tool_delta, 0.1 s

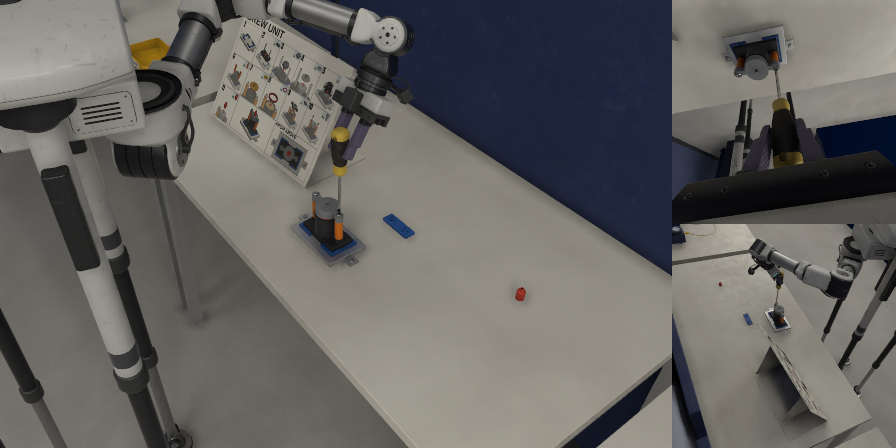R 12 727 1038, -41 85 -33, 63 0 -77, 33. Base. Camera 988, 0 66 75, 100 0 0

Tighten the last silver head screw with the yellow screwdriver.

R501500502500500500467 B500500500
